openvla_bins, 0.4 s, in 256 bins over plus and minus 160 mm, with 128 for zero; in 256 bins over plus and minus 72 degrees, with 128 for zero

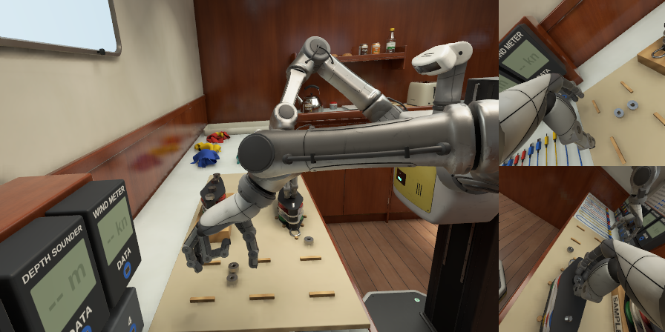R 121 77 843, 6 95 31, -13 32 -94, 16, tips 16 33 134, 25 66 135, 6 65 135, -11 43 69. L -44 177 532, 6 94 32, 100 -6 -2, 84, tips 10 -1 134, 25 -101 136, 7 -102 135, -11 -44 71. Base. Camera 1269, -6 -95 -32

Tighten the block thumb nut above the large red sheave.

128 133 129 128 128 128 4 128 137 124 127 122 126 128 123 126 128 129 125 128 128 128 128 128 128 207 128 128 128 128 128 128 128 128 128 128 128 128 128 128 128
